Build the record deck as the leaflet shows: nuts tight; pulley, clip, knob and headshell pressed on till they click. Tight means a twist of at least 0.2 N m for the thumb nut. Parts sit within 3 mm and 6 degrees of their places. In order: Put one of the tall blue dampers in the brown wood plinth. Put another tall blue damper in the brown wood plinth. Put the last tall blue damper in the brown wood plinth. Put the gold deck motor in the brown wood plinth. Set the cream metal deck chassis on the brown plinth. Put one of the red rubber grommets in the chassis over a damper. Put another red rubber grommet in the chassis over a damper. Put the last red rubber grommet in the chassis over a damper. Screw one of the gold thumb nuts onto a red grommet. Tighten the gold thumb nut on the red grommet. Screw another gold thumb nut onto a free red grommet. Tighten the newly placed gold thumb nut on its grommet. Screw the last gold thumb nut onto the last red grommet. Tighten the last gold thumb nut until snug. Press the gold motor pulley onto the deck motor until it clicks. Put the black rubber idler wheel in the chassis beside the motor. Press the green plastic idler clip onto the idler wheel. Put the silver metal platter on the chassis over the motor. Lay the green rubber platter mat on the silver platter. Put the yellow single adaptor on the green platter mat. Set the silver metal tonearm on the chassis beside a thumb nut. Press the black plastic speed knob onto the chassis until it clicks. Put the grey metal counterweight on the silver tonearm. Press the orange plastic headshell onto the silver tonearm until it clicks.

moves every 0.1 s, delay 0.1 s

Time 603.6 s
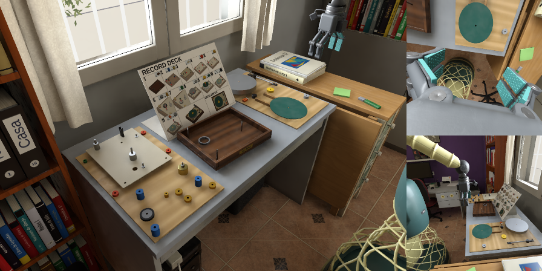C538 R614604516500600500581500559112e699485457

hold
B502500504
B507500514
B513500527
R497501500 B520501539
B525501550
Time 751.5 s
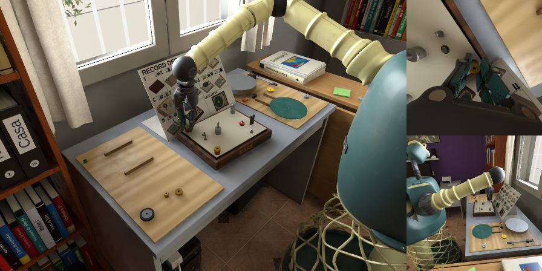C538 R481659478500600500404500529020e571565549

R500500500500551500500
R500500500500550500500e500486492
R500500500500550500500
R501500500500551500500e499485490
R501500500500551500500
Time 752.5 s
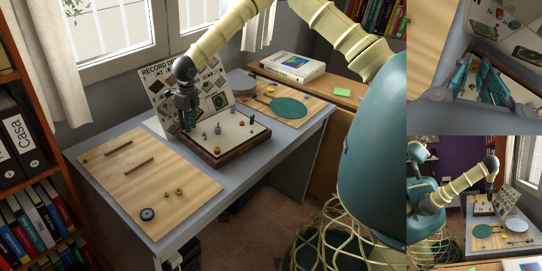C538 R481659478500600500563501577020e570548538

R501500499500551500500e498480480
R501500500500550500500
R501500500500550499500e498480478
R500500499500551499500e497481476
R500500499501551499500e497479473
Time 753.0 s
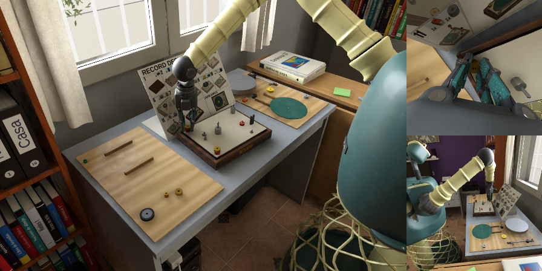C538 R481660478500600499600500491020e570537528

R500500500501547500515
R500500500500529500512
R500500500500510500500
hold
R500499500501496500500e500503503
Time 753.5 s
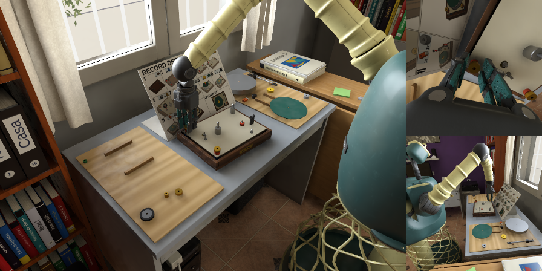C538 R481660478500600499579500439032e569529517

R500499499501478500500e501510514
R501500499500458500500
R501501500500450500500e502521527
R500500500500449500500
R500500500500450499500e501522524
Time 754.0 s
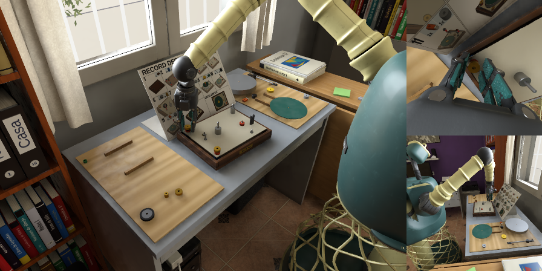C538 R481660478500600500600500508032e570537528

R500500500500450500500
R500500500500449500500e501521521
R500500499500449500500
R500500500500450500500e501520517
R500500500500449500500
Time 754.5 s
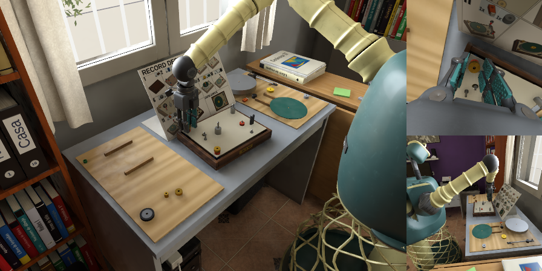C538 R481659478500600500550500587032e570548539

R500500500500449500500e501519514
R500500500500449500500
R500501500500449500500e500518511
R500500499500450500500e500518511
R500500499500450500500
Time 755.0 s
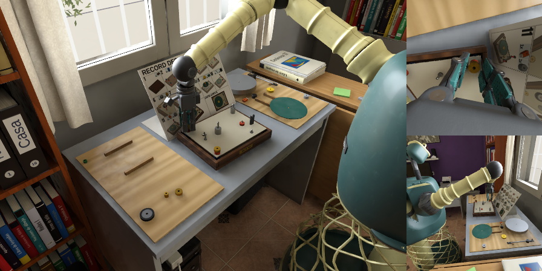C538 R481660478500600500464500593032e571556545

R500499500500449500500e500514508
R501500499500449500500
R500501500500449500500e500515507
R500500500500449500500
R500500500500450500500e500515507
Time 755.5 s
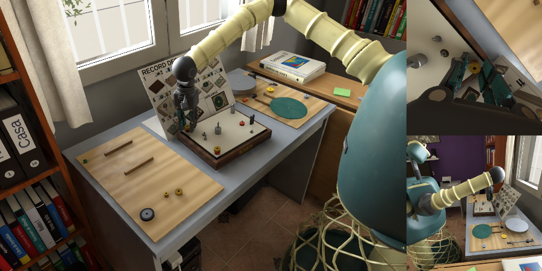C538 R481660478500600500402500522032e571564549

R500500499500449500500
R500500499500449500500e500512505
R499499500500449500500
R500500500500453500500e501510505
R500500500500471501500
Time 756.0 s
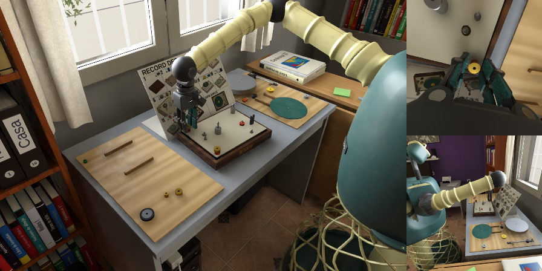C538 R481659478500600500433500426032e571572553

hold
R500500500500499500500
R500500499500500499468
hold
hold
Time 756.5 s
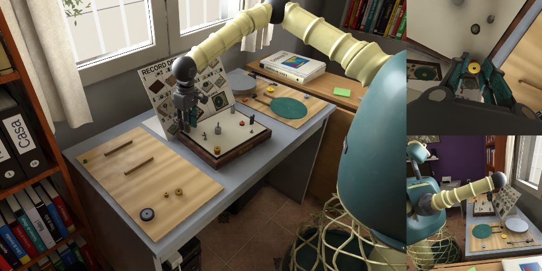C538 R481660478500600500440500420026e571573553

hold
hold
hold
R500499500500522500500e501496499
R500499500500544500500
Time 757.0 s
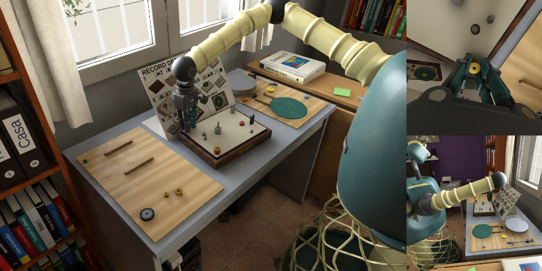C538 R481660478500600500436500423020e571573553

R500499500500551500500e500489496
R500499500501551500500e500490496
R500500499501551500500
R500500499500550500500e500487494
R500500499500550500500e500489495
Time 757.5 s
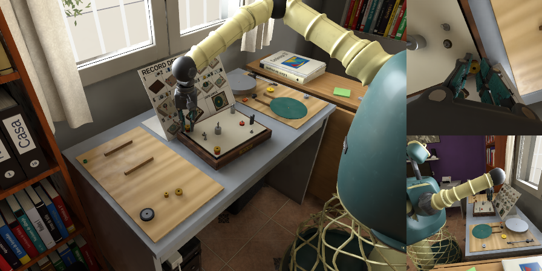C538 R481660478500600500402500519020e571566550

R500500500500551500500
R500499500500551500500e500485492
R500499500501551500500e500487493
R500499500501551500500
R500499500500551500500e499484490
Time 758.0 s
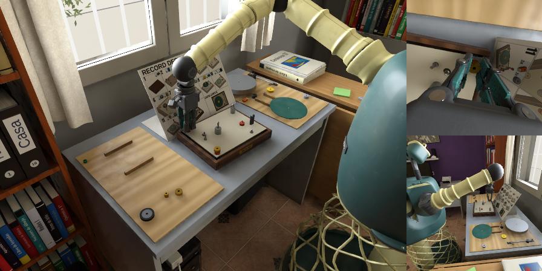C538 R481660478500600500452500588020e571560547

R500499499500551500500
R500499500500551500500e499483488
R500499499500551500500e499484488
R500499499500551500500e499483487
R500499499500551500500
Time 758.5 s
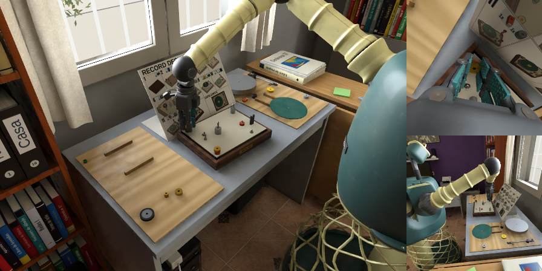C538 R481660478500600500547500588020e570550540

R500499499500551500500e499481483
R500499499500551500500
R500499500500550500500e499480480
R500499499500550500500e498481480
R500499499500551500500
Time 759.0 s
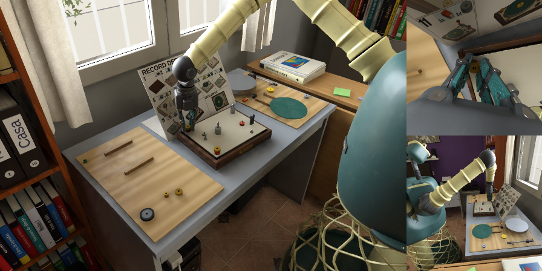C538 R481660478500600500599501510020e570540531

R501499499500551499500e498479473
R501499499501547499515e498482475
R501499500501529500512
R500499500500510500500
hold
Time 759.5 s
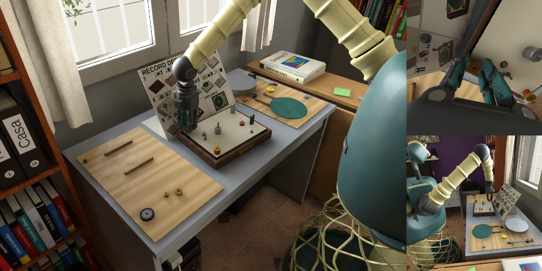C538 R481660478499600500580501439032e569530519

R500500500500496500500
R500500499500478500500e501509512
R501499499500458500500e501518523
R500500501500450500500e502521527
R500500501500449500500e501522525
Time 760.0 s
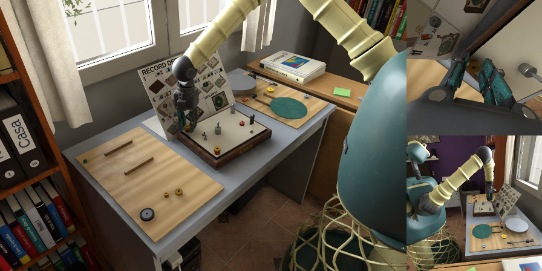C538 R481659478500600500598500478032e569534524

R500500499500449500500e501522523
R500500499500450500500
R500500500500450500500e501520519
R500500499500449500500
R500501500500449500500e501520516
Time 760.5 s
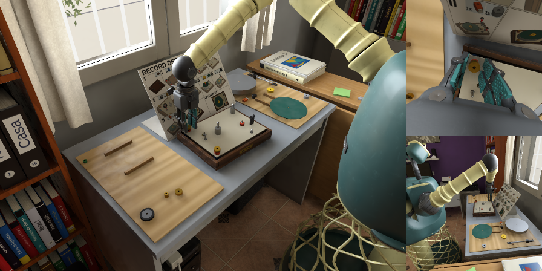C538 R481659478500600500573500569032e570545536

R500500500500449500500e501520515
R500500500500450500500e501519514
R500500500500450500500
R500501500500449500500e500517511
R500500499500449500500
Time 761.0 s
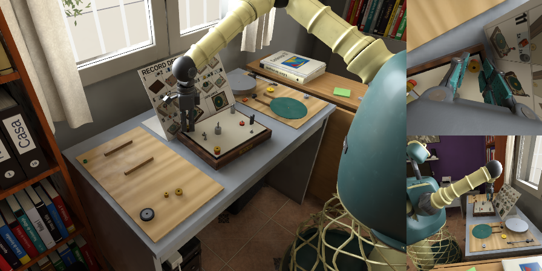C538 R481659478500600500483500599032e570555544

R500500500500449500500e501515509
R500499499500449500500e501516509
R500500499500449500500e500516508
R500500499500450500500
R501500500500450500500e501513507
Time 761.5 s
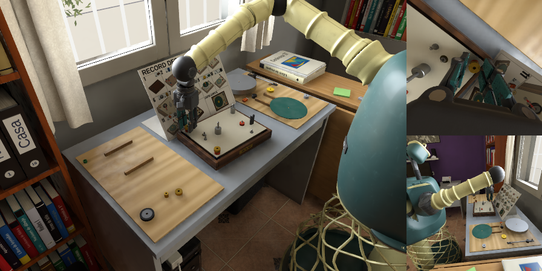C538 R481660478500600500409500540032e571564549

R500499500500449500500
R500501500500449500500e500513506
R500500500500449500500
R500500500500449500500e500512505
R500500500500453500500
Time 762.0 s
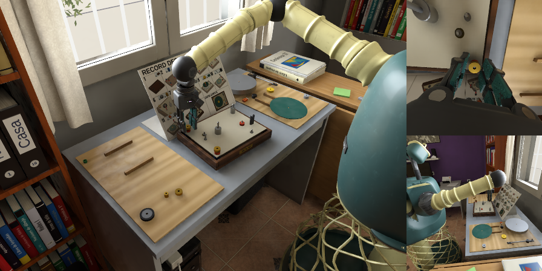C538 R481659478500600500416500446032e571570552

R500501500500471500500
hold
R500500499500499500500
R500500500500500500468
R500500500e501503502
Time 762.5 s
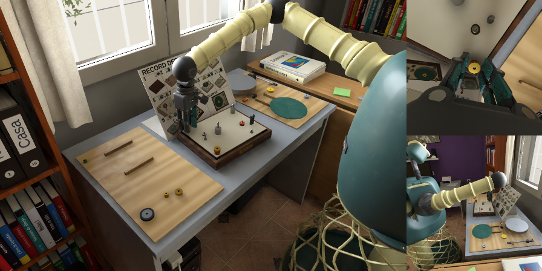C538 R481660478500600500440500420027e571573553

hold
hold
hold
hold
R500499500500522500500
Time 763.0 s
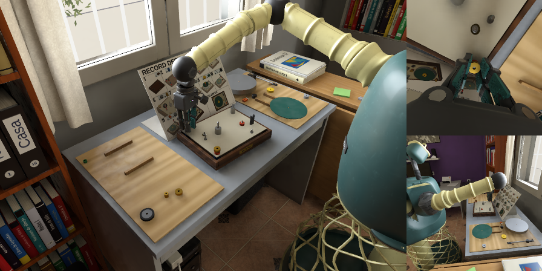C538 R481660478500600500440500420020e571573553

R500499500500543500500e500492497
R500499499500549500500
R500499499500550500500e500489495
R500499499500550500500
R500499500501550500500e500488495
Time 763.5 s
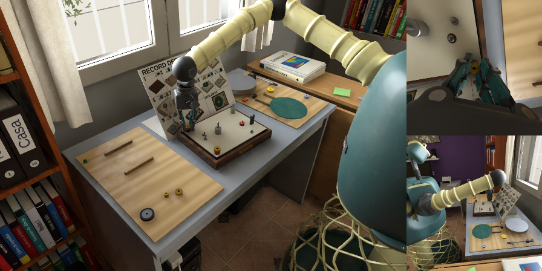C538 R481660478500600500401500489020e571569551

R500499500501550500500
R500499500500549500500e500487494
R500499499500550500500e500488494
R500499499500552500500
R500499499500552500500e500484491
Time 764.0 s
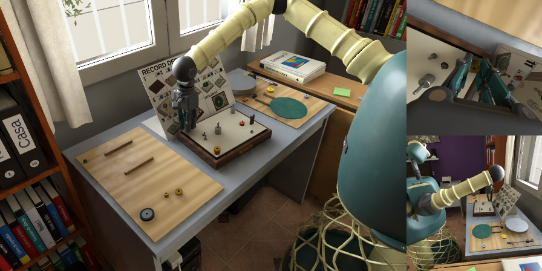C538 R481660478500600500434500575020e571562548

R500498499500552500500e500486491
R500498499500552500500
R500498499500552500500e499483489
R500498499500552500500
R500499499500552500500e499482486
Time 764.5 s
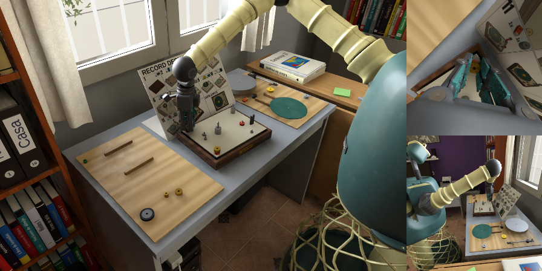C538 R481660478500600500528500596020e570553542

R500499499500553500500
R500499499500553500500e499481484
R501499499500552500500
R501499499500552500500e499480481
R501499499500539500500
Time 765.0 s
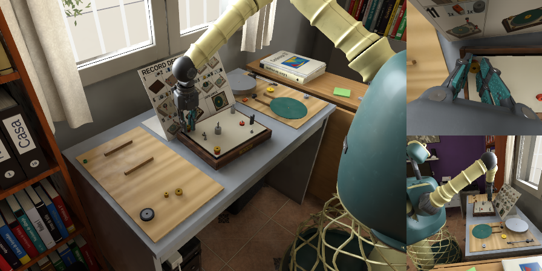C538 R481660478500600500596500528020e570542534

R500499499500518500500
hold
hold
R500499500500520500500e499492492
R500499500500537500500
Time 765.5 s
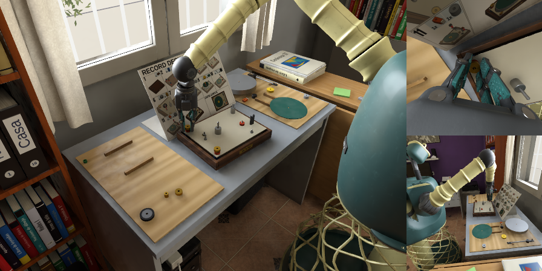C538 R481660478500600500600500500020e570539530

R500499500500527500500e499489487
R500499500500511500500
hold
hold
R500499499501501500514
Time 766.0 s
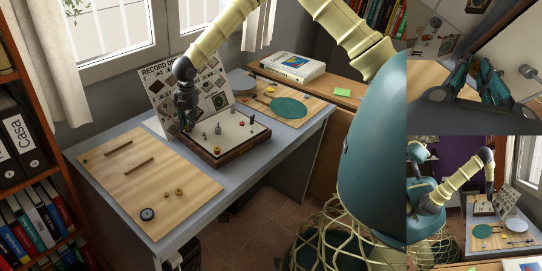C538 R481660478500600500595500469021e569535525

R500499500501501500511
hold
hold
R501498499
R500490497500499500500
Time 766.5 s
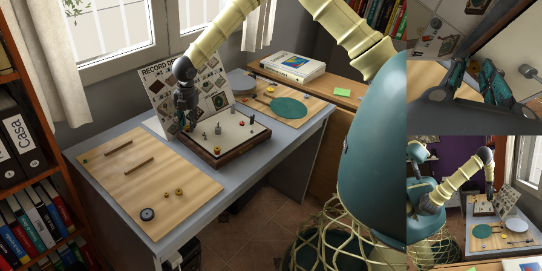C538 R481659478500600500595500469032e569534524

R499483494500497500500e505497502
R499486486500491500500
R499493478500485500504
R498499474500482499500
R498502473500481499500e488508495
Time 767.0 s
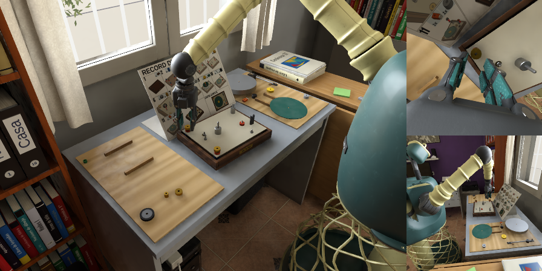C538 R481654469500600500599500489036e568534522

R498504474500482500500e489509496
R498504474499482500500
R499504474499482500500
R499504474500482500500
R498504474500482500500e488508491
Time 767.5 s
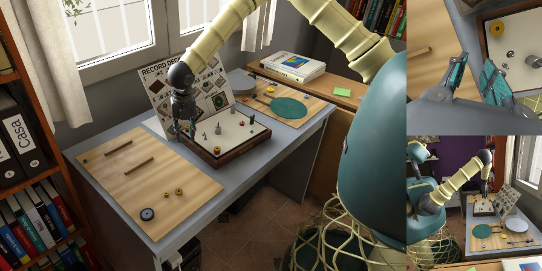C538 R480656456500600500598500521036e563537520

R498505473500482500500e488510492
R498505474500482500500e488510492
R499503474500482500500
R498503474499481500500
R498504474499482500500
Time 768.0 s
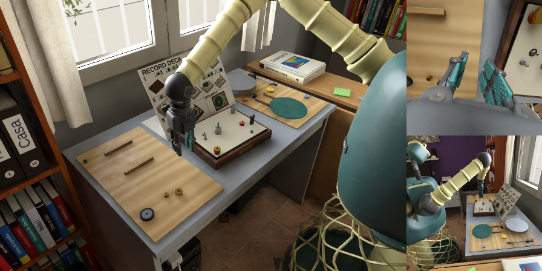C538 R479658440500600500582500557036e555543513

R498503474500482501500e489509490
R499503473500482501500e488511490
R498503473500482500500e488510489
R497503474500482500500e488510487
R498504474500482500500e489510487
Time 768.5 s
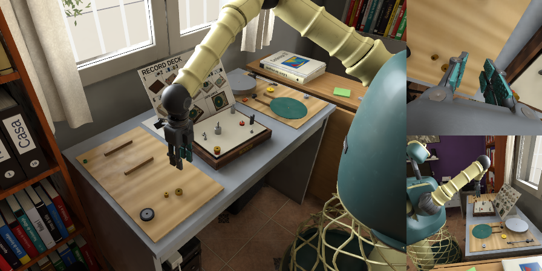C538 R478660427500600500561500580036e550547508

R498503475500482500500e489511488
R498503475499482500500
R499505475499482500500
R499507475500482500500
R499509476500483500500
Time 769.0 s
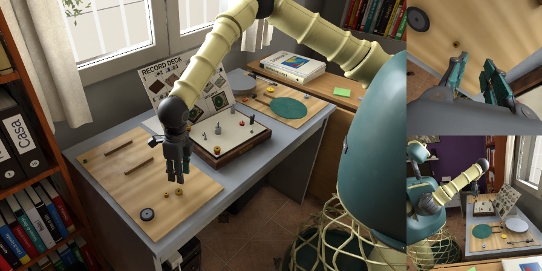C538 R477663411500600500526500597036e542554498

R499511484500488501500e491513491
R499512492500495501500
R500509498
R500504499500499500500
hold
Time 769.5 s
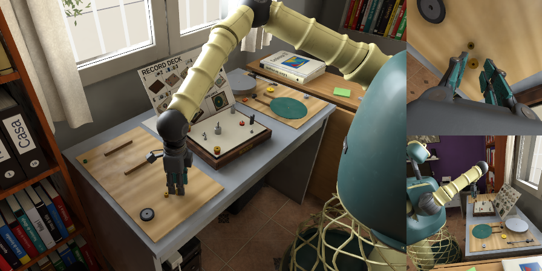C538 R476668407500600500515500599036e539558495

hold
hold
R501506500
R501512499
R500512499
R500508499
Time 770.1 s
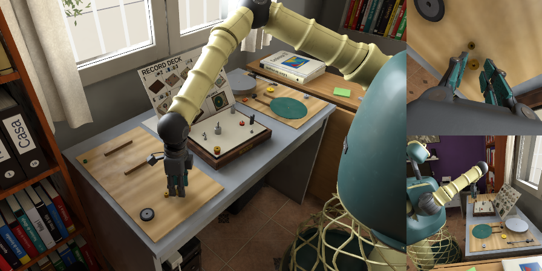C538 R476671407500600500514500599036e538560494

hold
hold
R500500500500501500464
hold
hold
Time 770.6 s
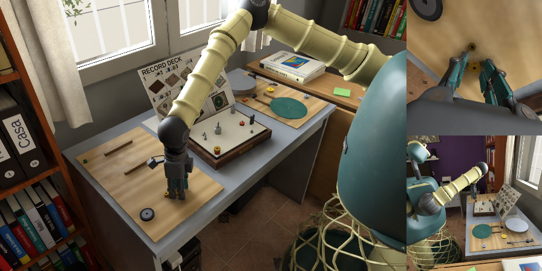C538 R476673406500600500515500599036e538560494

hold
R500499500
R501494500
R501488500e503497505
R500482500
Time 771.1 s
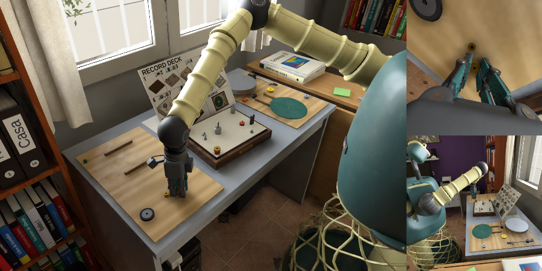C538 R477672406500600500515500599020e538559494

R500480499
R500483499
R500489499
R500495500
hold
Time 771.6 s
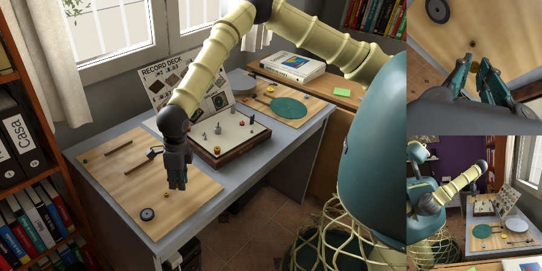C538 R477663406500600500515500599020e540556495

hold
R505498508500498500500
R512495517500497500500e509496520
R520491529499496500500e516492533
R526490538500494500500e522488539
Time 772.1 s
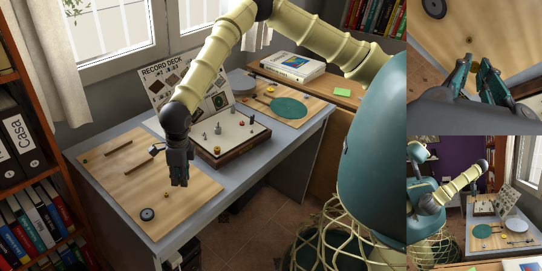C538 R479662410500600500513500599020e542554499

R530488542500493499500e526488542
R531488542500493499500e529489543
R531487542500493499500e531490542
R532487542501493499500e533491541
R532488543501493499500e536493541
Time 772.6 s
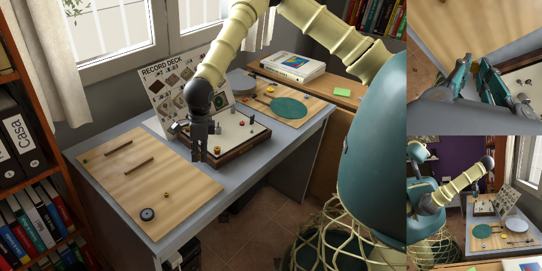C538 R497655435499600499499501600020e561547527

R532489544500493499500e538495541
R532489544500494499500e540497541
R532490544501494499500e541499539
R532491543501493499500e543502537
R532492542501493499500e545504536
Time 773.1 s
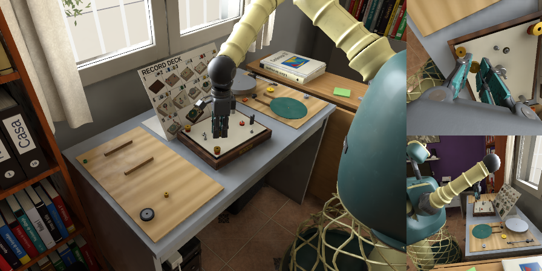C538 R513650457499600499488501599020e580545546

R532495543501493499500e546507535
R531498543501493499500e547510534
R530499542500493499500e547513532
R529502539500494499500e545515529
R520511528501495500500e529514519
